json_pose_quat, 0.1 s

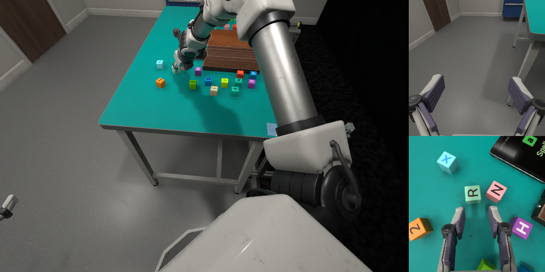R 744 -427 56, 62 -14 -77, -18 -98 3, 38. L 570 300 55, 86 -41 -29, -46 -88 -10, 96. Camera 112 -46 533, 45 -37 -81, -64 -77 0
{"right": {"position": [0.744, -0.427, 0.056], "rotation": [0.046, 0.937, -0.081, 0.336], "gripper": 0.038}, "left": {"position": [0.570, 0.300, 0.055], "rotation": [0.100, 0.774, -0.220, 0.585], "gripper": 0.096}}

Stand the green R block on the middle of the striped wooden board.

{"right": {"position": [0.757, -0.427, 0.053], "rotation": [0.046, 0.934, -0.066, 0.347]}, "left": {"rotation": [0.100, 0.773, -0.220, 0.586]}}
